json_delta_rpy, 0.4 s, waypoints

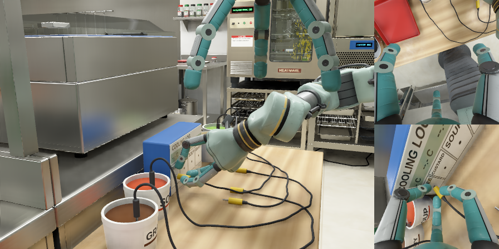R 668 -220 51, 79 -18 -59, -58 12 -81, 18, tips 0 -20 147, 12 8 144, -14 9 145. L 519 44 288, 0 0 -100, 0 -100 0, 142, tips 0 82 147, 71 -41 147, -71 -41 147. Camera 514 453 328, 21 -95 -24, -98 -22 -1

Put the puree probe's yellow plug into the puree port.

{"right": {"position": {"x": -13.2, "y": 3.1, "z": -2.0}, "rotation": {"roll": 0.0, "pitch": 0.1, "yaw": 0.0}, "grip": 0.15, "thumb": {"thumb_x": 0.0, "thumb_y": 0.8, "thumb_z": -0.5}, "index": {"index_x": 0.9, "index_y": 3.5, "index_z": 1.2}, "middle": {"middle_x": -1.2, "middle_y": 1.2, "middle_z": 1.1}}, "left": {"position": {"x": -0.4, "y": -0.4, "z": -0.2}, "rotation": {"roll": -0.1, "pitch": 0.0, "yaw": 0.0}}}
